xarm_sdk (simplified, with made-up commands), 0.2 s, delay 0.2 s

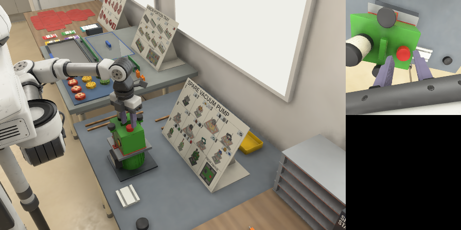R 537 138 251, -1 0 -100, 47 -88 0, 37. Base. Camera 279 -741 953, 36 71 -60, 88 -47 -3
arm.set_servo_cartesian([537.4, 137.9, 251.2, 179.9, 0.4, 28.0])
arm.set_gripper_position(287)
base.move(0.0, 0.0, 0.0)

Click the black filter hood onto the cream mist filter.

arm.set_servo_cartesian([544.1, 98.0, 289.2, 179.9, 0.0, 35.0])
base.move(0.0, 0.1, 0.0)
